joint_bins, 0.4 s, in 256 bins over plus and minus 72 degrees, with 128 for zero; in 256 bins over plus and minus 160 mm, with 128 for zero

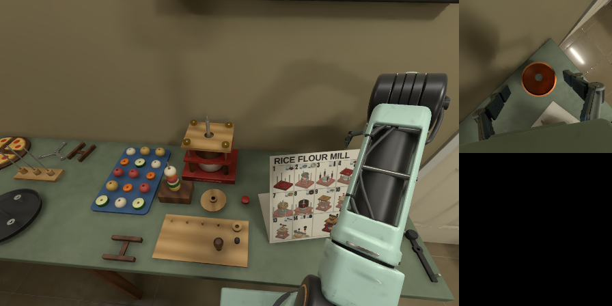R joints 21 57 -19 66 22 46 -16, 633 -365 100, 23 -13 -97, -47 -88 1, 126. Torso joints 450. Base. Head 4 46. Camera 0 141 707, 69 5 -72, 7 -100 0

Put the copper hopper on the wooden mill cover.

131 133 130 127 129 124 126 233 128 128 128 128 128 128
